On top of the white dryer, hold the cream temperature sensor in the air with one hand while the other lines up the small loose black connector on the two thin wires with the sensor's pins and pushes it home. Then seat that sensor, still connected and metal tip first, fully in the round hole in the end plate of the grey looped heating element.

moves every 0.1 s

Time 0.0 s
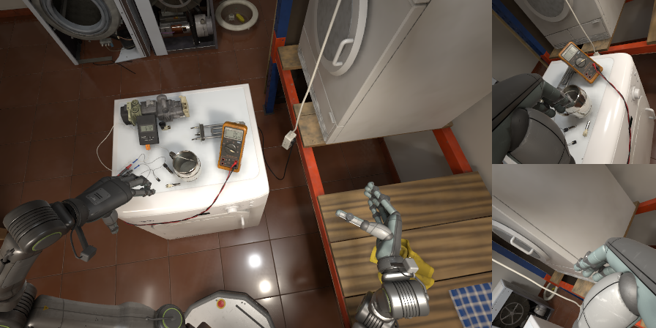C568 R574678297438522575579518559114t518487647i525624648m505625649r485625645l467623622e602742220 L420681292500600500441500419114t518513647i525376648m505376649r485375645l467377622e353681231

R500499498 L500499498
Lm500502500
Li498500500m500523498r500512501l500503501
Li495500500m500552482r500549492l502526508
Li494500499m502564454r502570465l507563495
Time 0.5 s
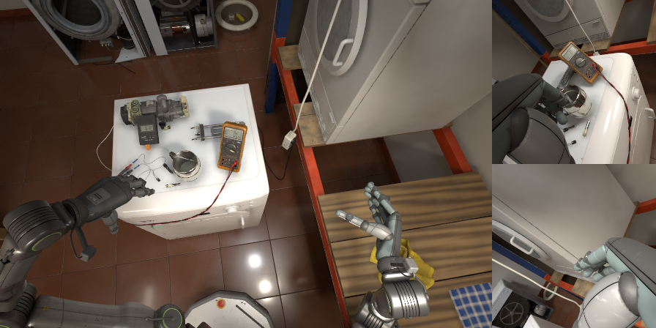C568 R574678297438522575579518559114t518487647i525624648m505625649r485625645l467623622e602742220 L420681292500600500441500419106t518513647i523376648m504402645r485393645l467385626e353681231

Li495500499m503547449r503560437l509572462
Lm502520464r503529448l505545445
Ll502513455
Lm500502492l500500484
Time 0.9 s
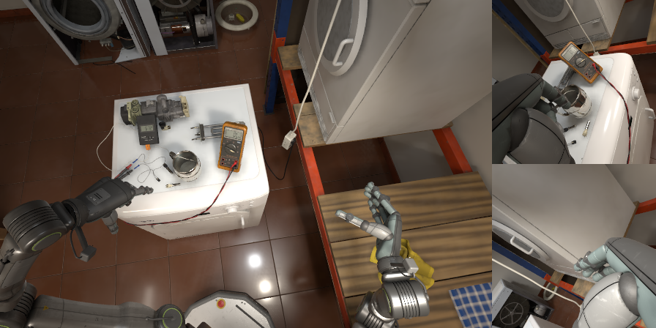C568 R574678297438522575579518559114t518487647i525624648m505625649r485625645l467623622e602742220 L420681292500600500441500419083t518513647i518376647m507448594r488453584l474454577e353681231

Lm500500494r500499495l501500494
Lr500500497
Lr500500497
Lr500499498
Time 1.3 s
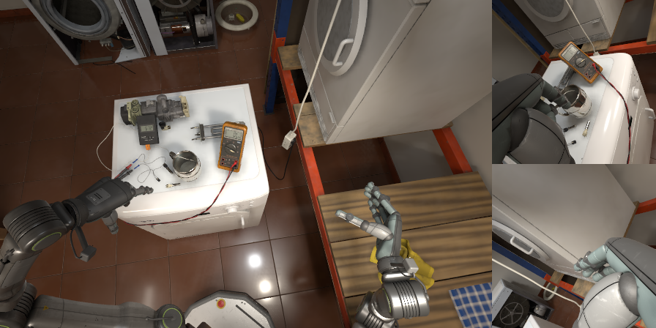C568 R574678297438522575579518559114t518487647i525624648m505625649r485625645l467623622e602742220 L420681292500600500441500419083t518513647i518376647m507448589r488453580l475454572e353681231

Ri499500500m500494500r500499500
Ri497500500m500466495r500479501l500494503
Ri495500500m501437470r501444487l503463507
Ri494500499m502439449r503427452l508430486
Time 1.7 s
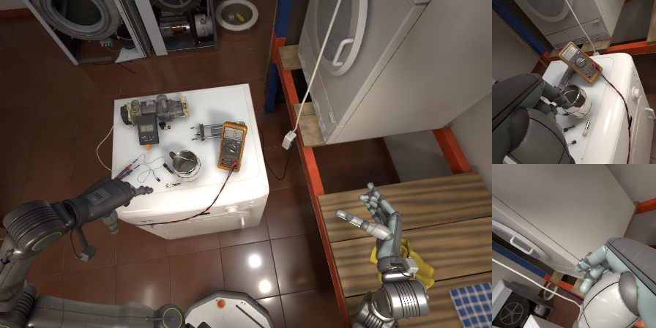C568 R574678297438522575579518559093t518487647i521623648m505573632r486584640l468599630e602742220 L420681292500600500441500419083t518513647i518376647m507448589r488452579l475454571e353681231

Rm503465448r503449440l508432452
Ri498502499m502489468r502480451l504464446
Rl501493463
hold
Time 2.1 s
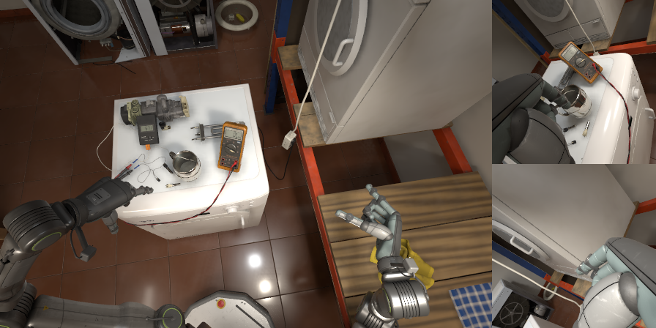C568 R574678297438522575579518559081t518487647i518621649m507552589r488548582l474546576e602742220 L420681292500600500441500419083t518513647i518376647m507448589r488452579l475454571e353681231

Rr500500497l500501496
Rl501501498
hold
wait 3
R497499499501498497500t500507501i500496500 L501499501500498499500t500497501i500510502
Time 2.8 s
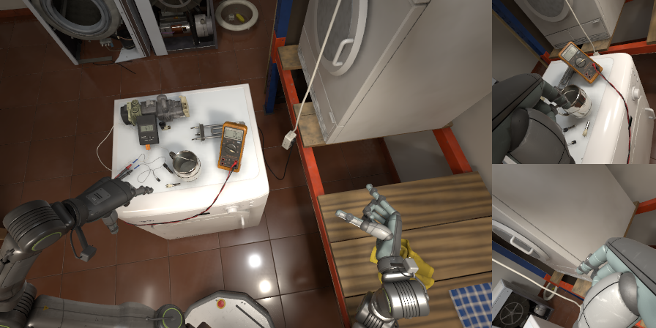C568 R574678297438522575579518559082t518487647i518621649m508552589r488548579l475547571e602742220 L420681292500600500441500419083t518513647i518376647m507448589r488452579l475454571e353681231

R492498500501495494500t500510501i500492500 L501498504500496498500t500493501i500513502
R487497500501492490500t500512501i500491500 L501498507499495497500t500490501i500515501
R484496501502490488500t500511500i500493499 L501498508499494497500t500489500i500512500
R481496501502488486500t500511500i500493500 L501498510499492496500t500490500i500511499
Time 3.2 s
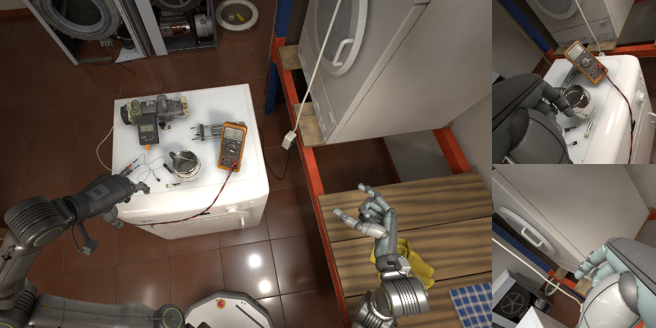C568 R569677297434529569574508567061t518502648i518610649m508552589r488548579l475547571e601741220 L420681295504600498446501416062t518501648i518395649m507448589r488452579l475454571e353681232

R478497501503486484500t500511500i500491500 L502498511499491496500t500490500i500510494
R476496501503485483500t500511500i500489500 L502497513499490495500t500490500i500510488
R475496501504485483500t500511500i500490500 L502497515498489494500t500490496i501510484
R475495501505485484500t500510500i500490500 L502497516498488494500t500489489i502509487
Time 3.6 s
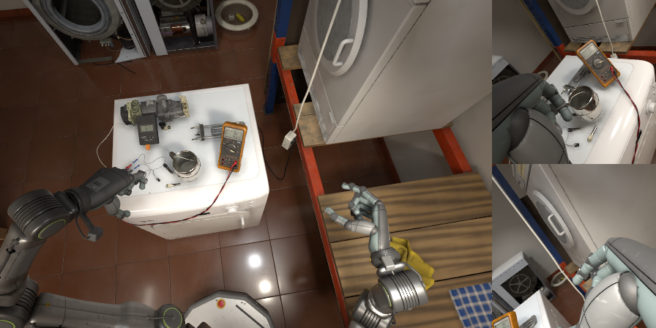C568 R560677298430541558561491579041t518516648i518597650m508552589r488548579l475547571e599739222 L421680300510599497457502410041t518488646i519410634m507448589r488452579l475454571e354680233

R476496501505485484500t500509500i500490500 L501497517499488494500t500490484i501509493
R476496501506485484500t500509500i500489500 L501497517499488494500t501491484i501510497
R475496500506484484500t500509500i500489500 L501497517499488494500t501491490i501506499
R474496500507484485500t500510500i500489500 L500498517499488494500t501491495i501505499
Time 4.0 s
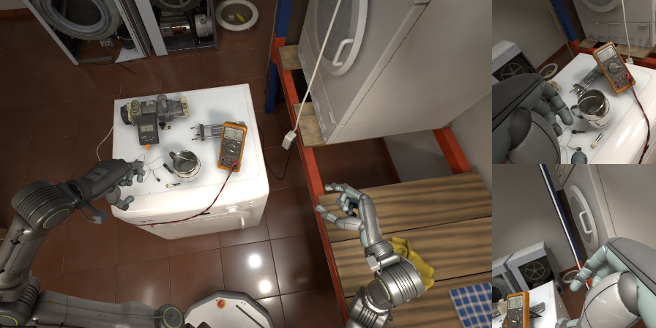C568 R551676298429551548541475588023t518527648i518584650m508552589r488548579l475547571e595737224 L422680307518598497472502404024t519475629i520419630m507448588r488452579l475454571e356679235

R474496501508485485500t500510500 L500498518499488494500t501491499
R474496501508485486500t500505500i500494500 L500498517499488493500t501493499
R473496501509485486500t500504500i500495500 L500498518499488493500t501498500
R473496500509484486500t500504499i500494499r500500499 L499497518499488493500t500499500i500501500
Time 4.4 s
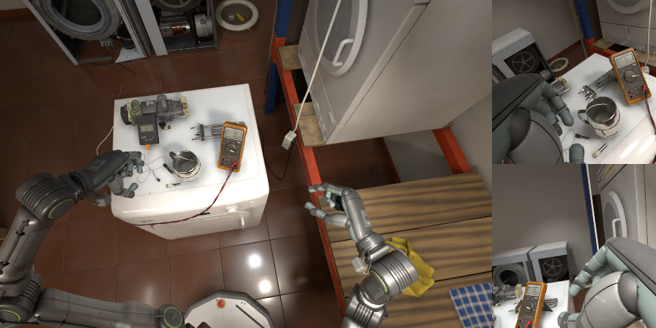C568 R543676298430559541521462590013t518533648i518577650m508552589r488548579l475547571e591734226 L422679313526597498484502401015t520468628i521421629m507448588r488452579l475454571e357678237

R473497500510485486500t501517495i502483495m500500497r500500497l500500498 L499497517500488494500t500502500
R473497500511485487500t500502500i499500500m499500500r500500499l500499500 L499497516500488494500t500497498i501506498m500500499r500500499l500500498
R473497500512485487500i499504501r500500501l500500501 L499498515500489495500t500499500i500501500m501500500r500501500l500500499
R473496500512485488500m500500501l500500501 L499498515500490495500t500497499i500502499r500500499
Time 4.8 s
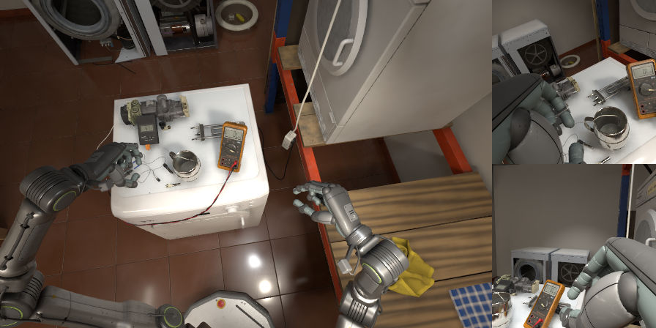C568 R532675299434566536494448585006t518538648i518572649m507552589r488548578l475546571e586732229 L422679320533594502500502400013t520467627i521424629m508448588r488453578l475454570e358678238

R473497500512485488500 L499498514500491495500t500500501i499497501m500500501r500500501l500500501
R472497499513485489500 L498498512500492495500
R472497499514485489500 L498498511500493496500
R472497499515485490500i500501500 L498499509500493496500
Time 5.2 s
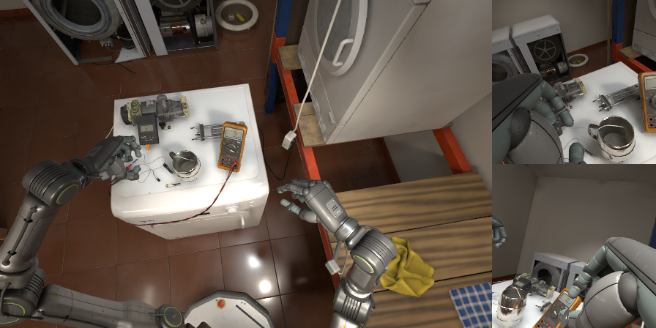C568 R523675299437570535473439574008t518537648i518574649m507552588r488548579l474546571e581731231 L421678325538592505509501400014t520466628i521422629m507448589r488452579l474454571e359677239

R473498500515486491500 L499499508500494497500
R473498499516486492500 L499498507500495497500
R471498499516486492500 L499498506500495498500
R472497499517487492500 L499498503
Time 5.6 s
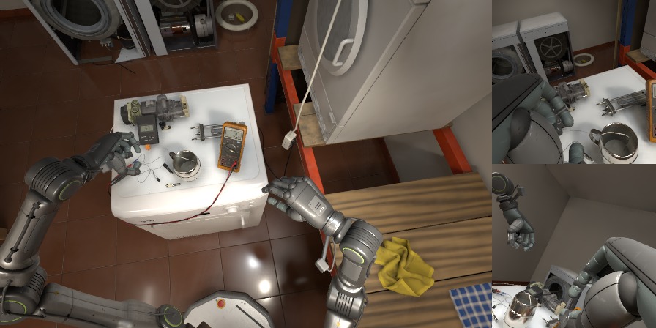C568 R512674300439570538452430553008t518537648i518574649m507552588r488548579l474546571e576730233 L421678329541591507517500401014t520466628i521422629m507448589r488452579l474454571e360677240

R471497499517487493500 L500499501500498499500
R471498499518487494500 L500499499
R471499499518487495500
R471499499519488496500
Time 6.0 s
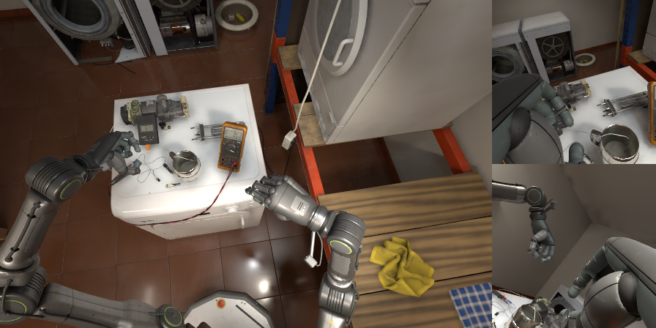C568 R503674300438566542441425531008t518537648i518574649m507552588r488548579l474546571e569730235 L421678329542591507518500402014t520466628i521422629m507448589r488452579l474454571e360677240

R471499498519488496500
R471499498520489497500
R471499499520489498500
R472499499519490499500
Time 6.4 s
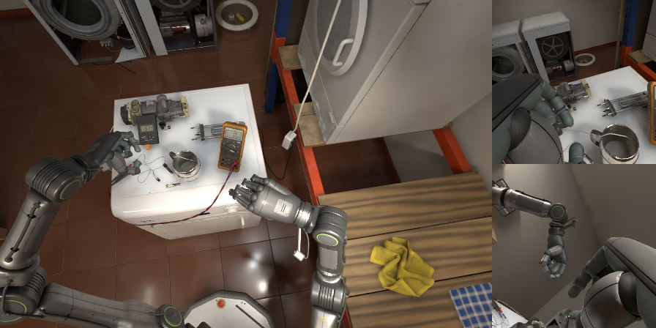C568 R491673300434557549435424501008t518537648i518574649m507552588r488548579l474546571e563732237 L421678329542591507518500402014t520466628i521422629m507448589r488452579l474454571e360677240

R474499499517491499500
R477499498515492500500
R480499498513494501500
R484499499512495501500
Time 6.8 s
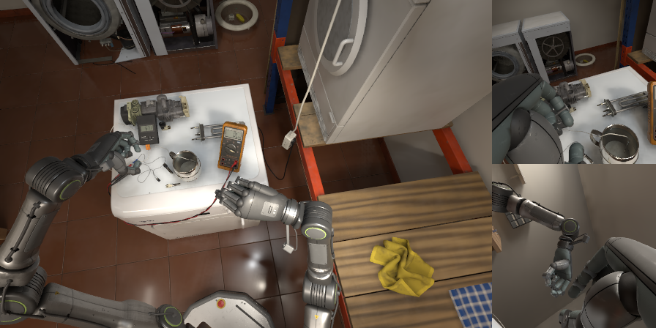C568 R483673301429547552436425481008t518537648i518574649m507552588r488548579l474546571e557734239 L421678329542591507518500402014t520466628i521422629m507448589r488452579l474454571e360677240

R487499499510496501500
R491500499
hold
hold
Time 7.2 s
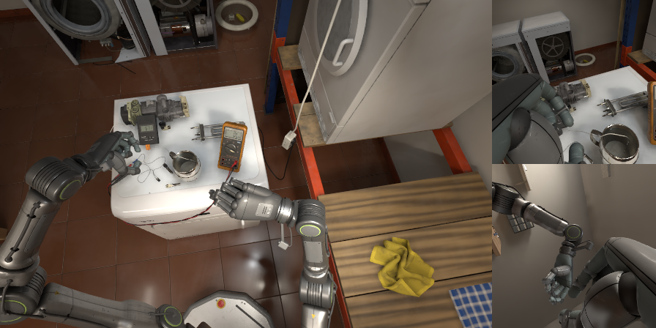C568 R480673301427543553437427474008t518537648i518574649m507552588r488548579l474546571e555735239 L421678329542591507518500402014t520466628i521422629m507448589r488452579l474454571e360677240

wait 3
R501498497 L500498498
L500497497
hold
R500498497
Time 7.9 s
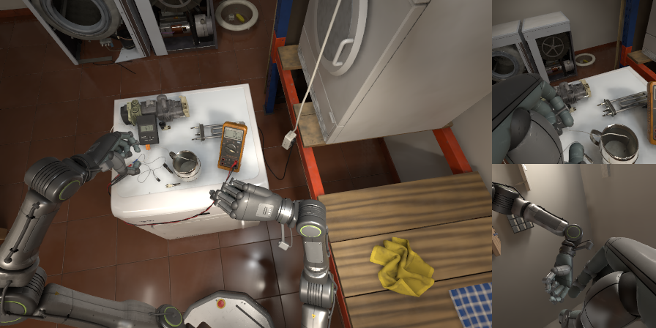C568 R480672300427543553437427474008t518537648i518574649m507552588r488548579l474546571e555735239 L421678329542591507518500402014t520466628i521422629m507448589r488452579l474454571e360676240

hold
R500499498
hold
R501500498 L501500498
R500504498e499505500 L501504498e500506502
R500510498e499510500 L500510498e500512502
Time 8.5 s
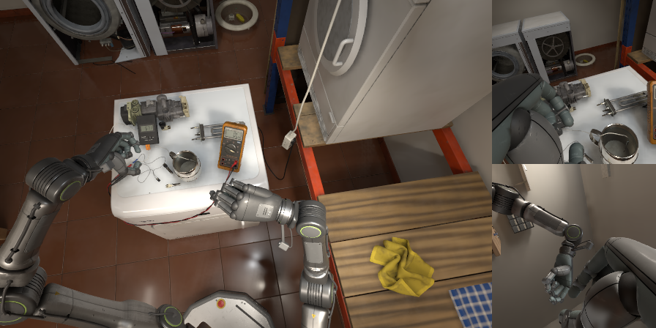C568 R480673300427543553437427474008t518537648i518574649m507552588r488548579l474546571e555736239 L421679329542591507518500402014t520466628i521422629m507448589r488452579l474454571e360677240

R500516499e499517500 L500516499e501518502
R500522499e499522500 L500522499e500523503
R500527498e499528501 L501527499e497529504
R500529498e499531501 L500529498e496531505
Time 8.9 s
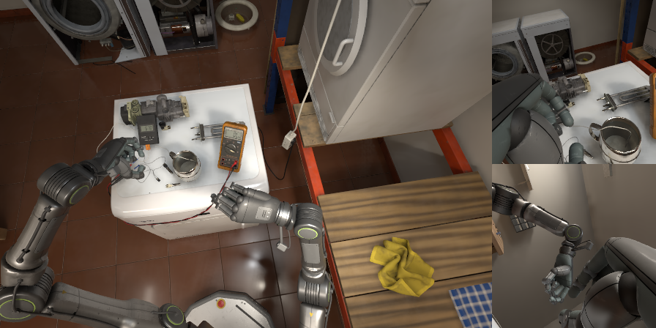C568 R480682300427543553437427474008t518537648i518574649m507552588r488548579l474546571e555743239 L421688329542591507518500402014t520466628i521422629m507448589r488452579l474454571e360684240

R500529498e499530501 L500528498e497531505
R500525498e499525500 L500524498e500527502
R500525498e499526500 L500524498e500527502
R500523498e499524500 L500523499e501525501
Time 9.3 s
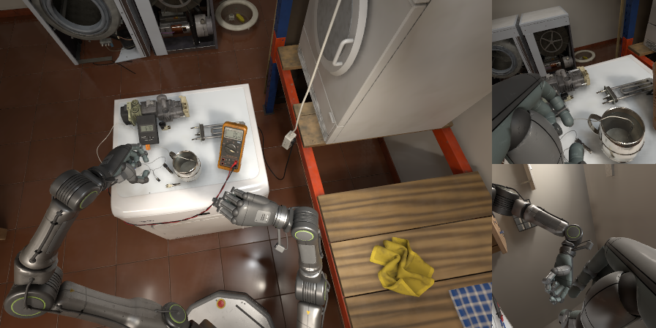C568 R480692300427543553437427474008t518537648i518574649m507552588r488548579l474546571e555753239 L421697329542591508518500402014t520466628i521422629m507448589r488452579l474454571e359695241

R501524499e499525500 L500524499e500526502
R500523499e499523500 L501523499e501525502
R501522499e499523500 L501522498e501524501
R500523498e499524500 L500523498e500525502
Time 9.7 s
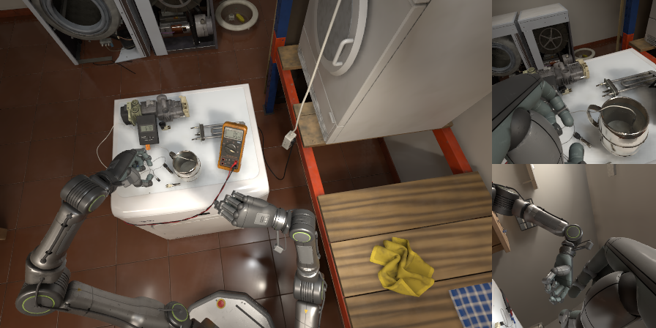C568 R480700300427543553437427474008t518537648i518574649m507552588r488548579l474546571e555762239 L421706329542591507518500402014t520466628i521422629m507448589r488452579l474454571e359703241

R500522498e499523500 L500522498e501525501
R500523498e499524500 L500523499e500526502
R500523498e499524500 L500523499e500525502
R501524498e499525500 L500523499e500526502
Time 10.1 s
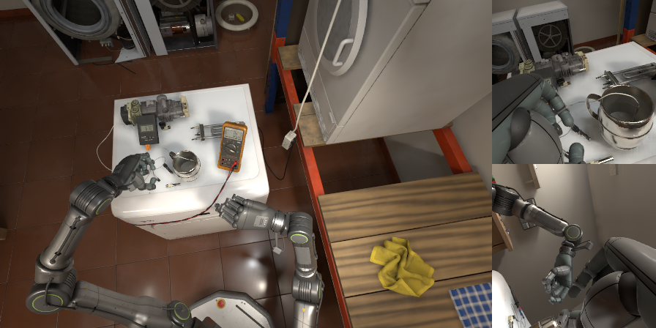C568 R480709300427543553437427474008t518537648i518574649m507552588r488548579l474546571e555771239 L421715329542591507518500402014t520466628i521422629m507448589r488452579l474454571e359712241

R500523499e499524500 L500523498e501525501
R500524499e499525500 L500524498e501526501
R500524499e499525500 L501524498e501526501
R500524498e499525500 L500524499e501526502
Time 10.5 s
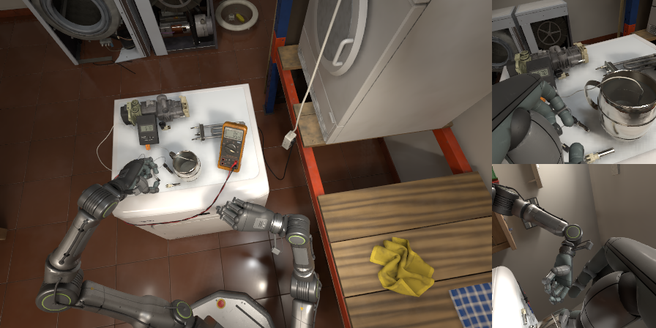C568 R480717300427543553437427474008t518537648i518574649m507552588r488548579l474546571e555780239 L421722329542591507518500402014t520466628i521422629m507448589r488452579l474454571e359721241

R500522499e499523500 L500522499e502524501
R500519498e500519500 L500518499e504520499
R501513498e500514499 L500513498e505515498
R501507498 L501506498
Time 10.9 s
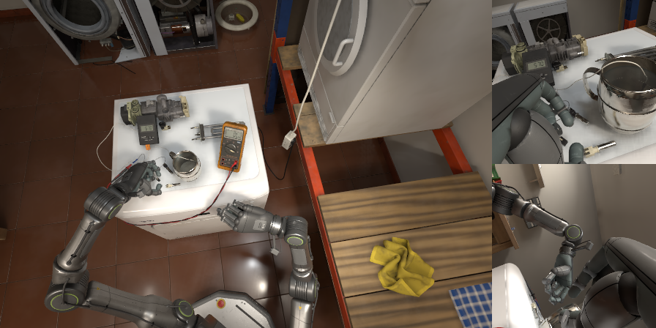C568 R480724300427543553437427474008t518537648i518574649m507552588r488548579l474546571e555787239 L421730329542591507518500402014t520466628i521422629m507448589r488452579l474454571e360728240

hold
hold
hold
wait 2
L503506498
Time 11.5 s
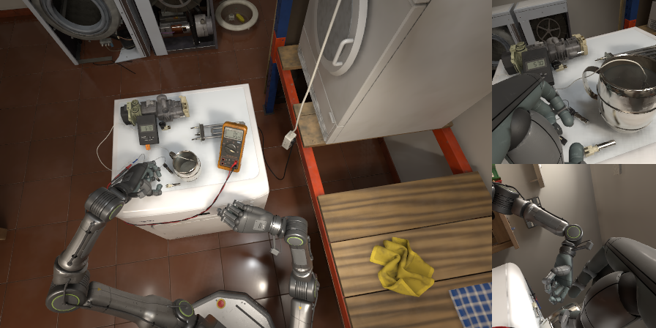C568 R480725300427543553437427474008t518537648i518574649m507552588r488548579l474546571e555787239 L421730329542591507518500402014t520466628i521422629m507448589r488452579l474454571e361729240

L506514498
L509522497
R500499499 L510524497
L508523497
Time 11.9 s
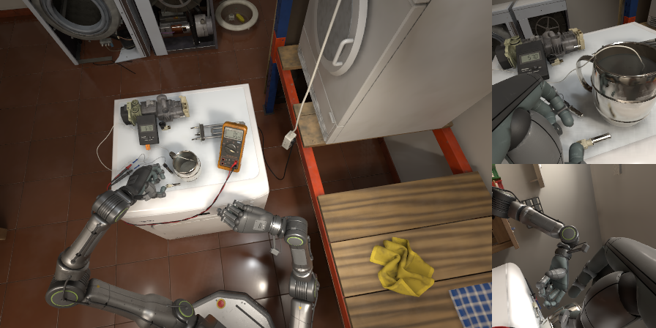C568 R480725300427543553437427474008t518537648i518574649m507552588r488548579l474546571e555787239 L423736328542591507518500402014t520466628i521422629m507448589r488452579l474454571e357734243

L505520498
L502516498
L501512499
hold
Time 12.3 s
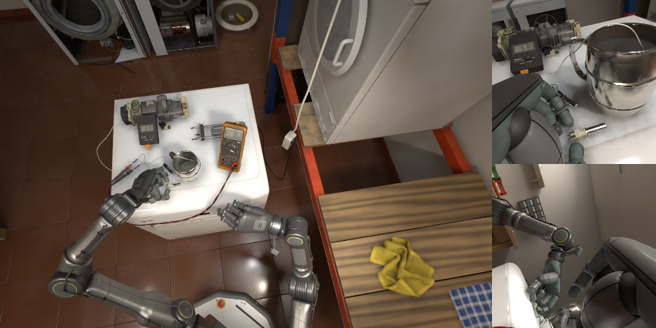C568 R480725300427543553437427474008t518537648i518574649m507552588r488548579l474546571e555787239 L425743328542590508518500402014t521466628i521422629m507448589r488452579l474454571e353741249

L500503499
Li500500501
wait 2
L501501499t498500501
L501500499
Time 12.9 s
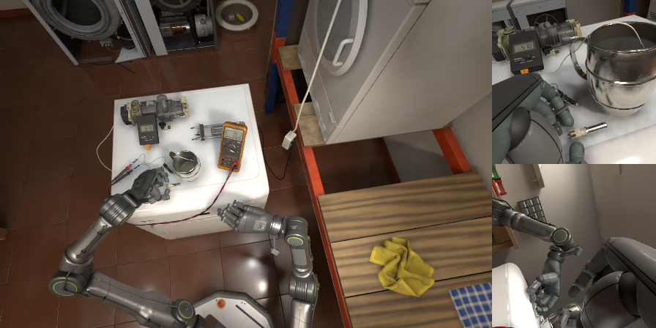C568 R480725300427543553437427474008t518537648i518574649m507552588r488548579l474546571e555787239 L425743328542590508518500402013t522466627i521422629m507448589r488452579l474454571e353742249

hold
Lt498501501i499500501
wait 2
Lt499497501i500503501
Lt500496500i501505500
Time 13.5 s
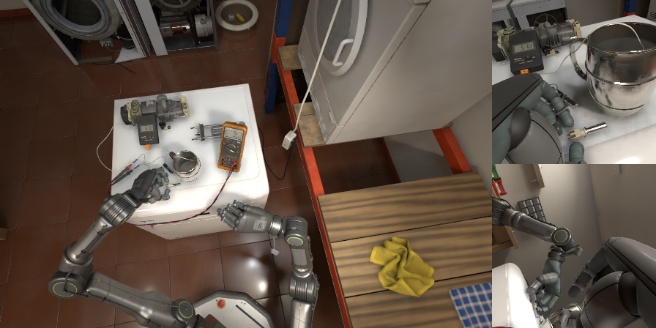C568 R480725300427543553437427474008t518537648i518574649m507552588r488548579l474546571e555787239 L425743328542591508518500402011t521465628i521424630m507448589r488452579l474454571e353741248

hold
Lt500497500i501505500
Li500505500
Li500505500
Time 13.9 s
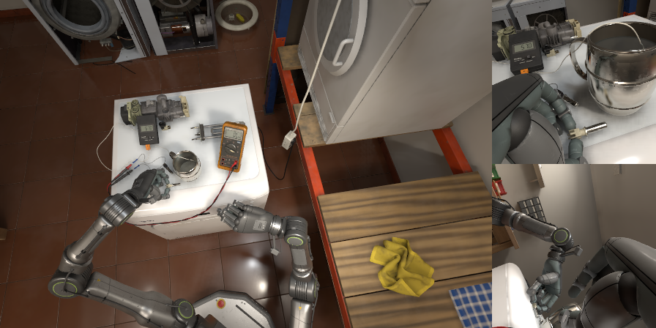C568 R480725300427543553437427474008t518537648i518574649m507552588r488548579l474546571e555787239 L425743328542591507518500402005t521462628i522429630m507448589r488452579l474454571e353741249

Lt499498500i500505500
Lt499497500i500505500
Lt499496500
Lt500498499i501502499m500500499r500500499l501500499
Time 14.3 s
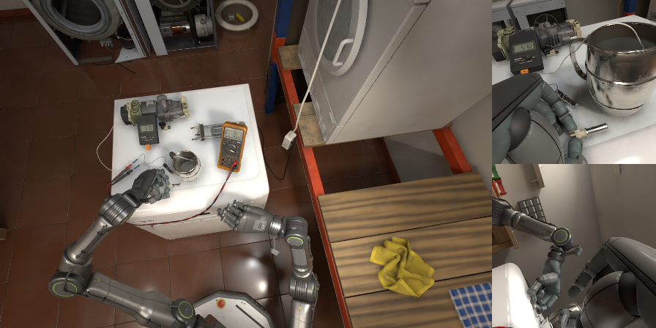C568 R480725300427543553437427474008t518537648i518574649m507552588r488548579l474546571e555787239 L425743328542591508518500402002t521460628i522433630m507448588r488452579l474454571e353741249

Lt500494497i501506496m500500496r500500496l501500497
Lt501491495i502509494
Lm500500496r500500496l501500497
Lt501491497i502510496m500500496r500500496l501499497
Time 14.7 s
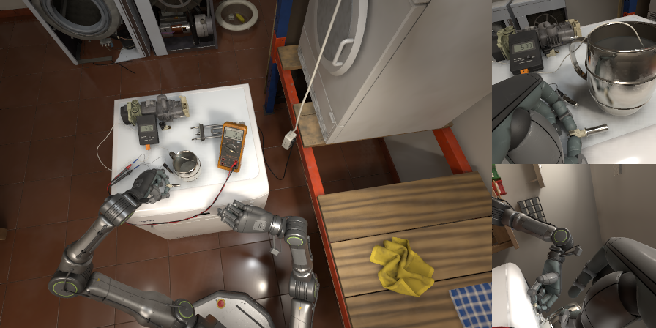C568 R480725300427543553437427474008t518537648i518574649m507552588r488548579l474546571e555787239 L425743328542591508518500402000t521459626i522433629m508448584r488452575l475453568e353741249

Li502510495m500500496l501499497
Lm500500496r500500497l500499497
Lm500500496r500499497l500500497
hold
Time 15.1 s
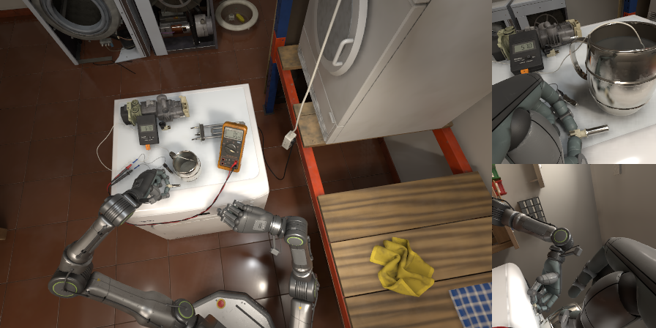C568 R480725300427543553437427474008t518537648i518574649m507552588r488548579l474546571e555787239 L425743328542591508518500402000t521459627i523434629m508448579r489452571l475452564e353741249

L500496499m500500497r500499497l500499497
L499489499
L496480498t501493497i501509495m500499497r499499498
L491470496501500501500t500496499i500506497r499499498l500499499
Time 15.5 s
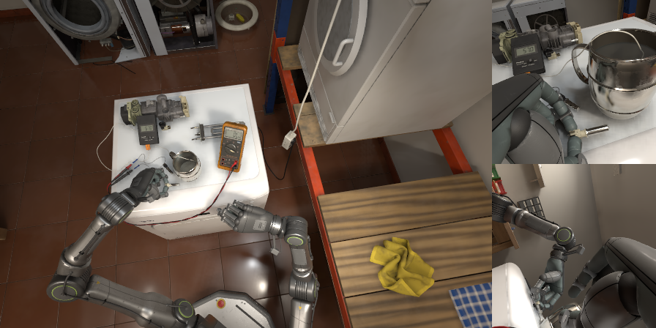C568 R480725300427543553437427474008t518537648i518574649m507552588r488548579l474546571e555787239 L424739328542591507518500402000t521459627i522434629m508448575r488451568l474451561e355738246

L493466491504501503500t500497500i500505498m500498498r499498499
L502465485508503506500r500498499l500499499
L515468478513506507500r500498499
L526474475516510506500t501496498
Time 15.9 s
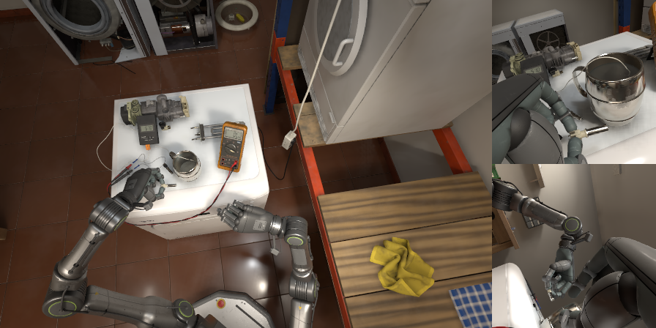C568 R480725300427543553437427474008t518537648i518574649m507552588r488548579l474546571e555787239 L425728323536592515513511401002t521459628i522434630m508446574r488449567l474450560e360728236

L530479474517513503500i501505497
L531484474516515500500t501494497i501506496
L532486475516516498500i502507496
L532489476516517497500t501492497i502508495
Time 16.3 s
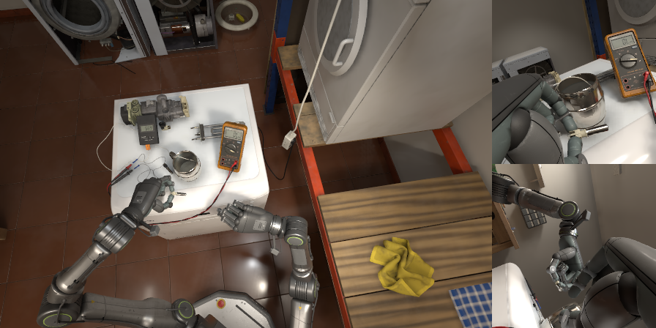C568 R480725300427543553437427474008t518537648i518574649m507552588r488548579l474546571e555787239 L437722315538589527495531405001t521459627i522434630m508446574r488449566l474450560e358728229

L533492479515518496500i502509495
L533495482514518495500t501491496i501510494
L533499487512519493500
L532502492511519492500t501490496i502511494
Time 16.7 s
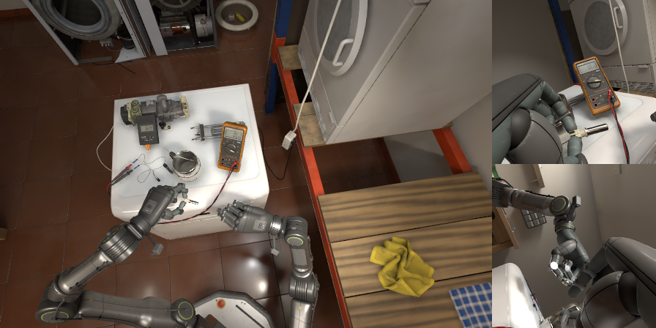C568 R480725300427543553437427474008t518537648i518574649m507552588r488548579l474546571e555787239 L447721310547582532479545413001t522459627i522434630m508446574r488449566l474450560e353733231

L529506497508518490500
L525509502505516490500
L522512506503515490500
L516511507502512491500t501492497i502509494
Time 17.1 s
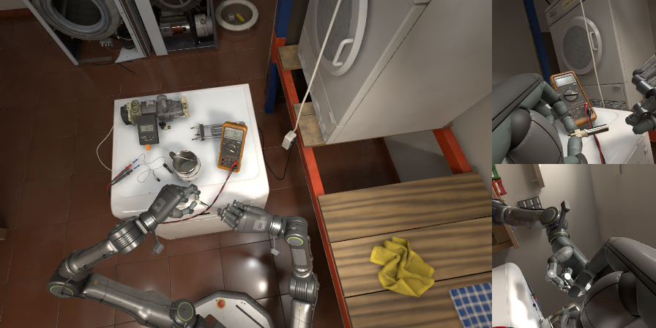C568 R480725300427543553437427474008t518537648i518574649m507552588r488548579l474546571e555787239 L458724310563573526468556423001t521459627i522434630m508446574r488449566l474450560e349746248

L511508506501508493500t500495499i501506497e510559579
L509504503500505496500t501496499e518548569
Lt501495499e516527543
L504499499t501494498i501507496
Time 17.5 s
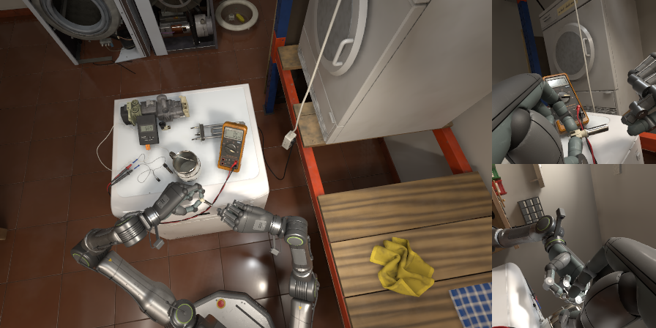C568 R480725300427543553437427474008t518537648i518574649m507552588r488548579l474546571e555787239 L460726312568570523466558426002t522459628i522434630m508446574r488449566l474450560e353763271

L501498499500500500500t500495499i501506497
L501498499
hold
hold
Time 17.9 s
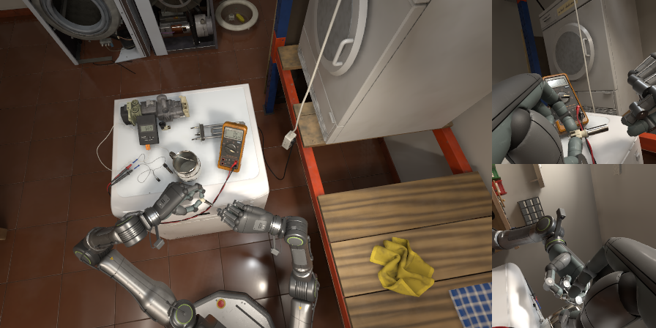C568 R480725300427543553437427474008t518537648i518574649m507552588r488548579l474546571e555787239 L461726312568569522466558426002t521459628i522434630m508446574r488449566l474450560e354764273

hold
R501492493499498503500
R503485488498497506500
R505480484498497508500
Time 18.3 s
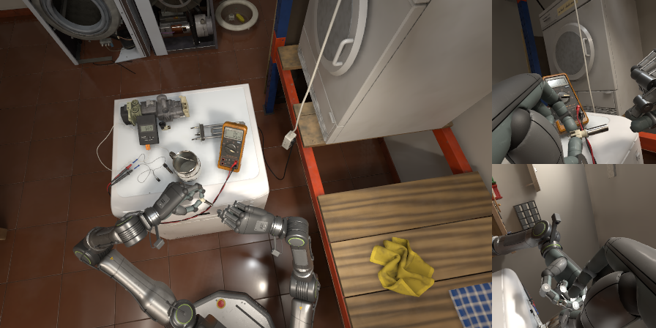C568 R480722298424541551441424474008t518537648i518574649m507552588r488548579l474546571e556787239 L461726312568569522466557426002t521459628i522434630m508446574r488449566l474450560e354764273

R505479483498497508500
R504481484498497508500
R502484487498497506500
R502490492499498504500
